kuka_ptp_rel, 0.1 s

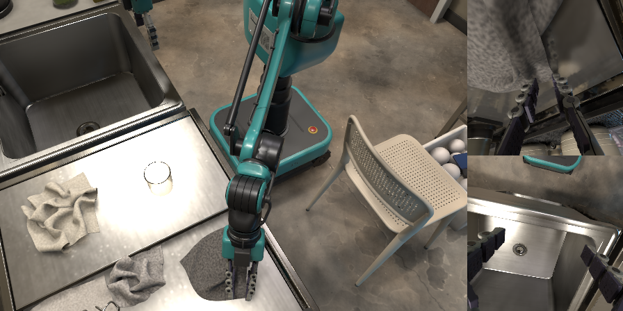R joints -23 29 124 0 90 23, 530 35 113, 0 0 -100, 0 100 0, 116. L joints 45 71 112 -7 63 14, 624 799 4, 25 40 -88, -84 54 0, 25. Torso joints 201. Camera 736 978 856, -26 -49 -83, -88 47 0

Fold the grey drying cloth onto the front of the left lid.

R: PTP_REL {A1 -0.02, A2 0.05, A3 -0.01, A4 -0.01, A5 0.02, A6 0.01}
L: PTP_REL {A1 -0.03, A2 0.10, A3 0.06, A4 -0.19, A5 0.00, A6 0.05}
L: GRIP(14.9)
